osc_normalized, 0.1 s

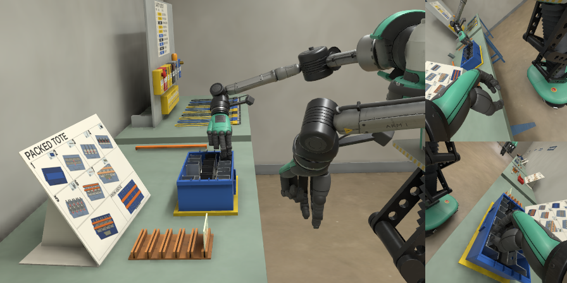R 515 -347 100, -2 10 -99, -2 99 10, 0, tips 15 40 124, 24 52 125, 7 52 125, -10 43 56, -22 42 51. L 334 278 169, -3 -3 -100, -9 100 -3, 23, tips 15 -28 124, 24 -66 125, 6 -66 125, -10 -40 66, -21 -39 59. Base. Camera 454 1030 507, 7 -97 -25, -100 -6 -4

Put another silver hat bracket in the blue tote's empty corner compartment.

[0.001, 0.002, -0.007, 0.000, 0.000, 0.000, 1.00, 0.000, 0.000, 0.000, 0.000, 0.000, 0.000, 0.000, 0.000, 0.000, 0.000, 0.000, 0.000, 0.000, 0.000, 0.000, 0.000, 0.000, 0.000, 0.000, 0.000, 0.000, 0.51, 0.000, 0.000, 0.000, 0.000, 0.000, 0.000, 0.000, 0.000, 0.000, 0.000, 0.000, 0.000, 0.000, 0.000, 0.000, 0.000, 0.000, 0.000]
